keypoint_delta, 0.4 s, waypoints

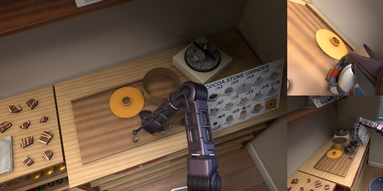R -77 1122 443, 0 100 0, -30 0 95, 11, tips 14 22 90, 15 55 92, 5 37 60, -9 34 54, -18 33 49. Base. Camera 1156, -6 88 47, 100 7 0

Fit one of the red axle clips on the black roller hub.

R498481500497500510504500488t500505498i501492497m500500496r500500497l501501498 B500500500
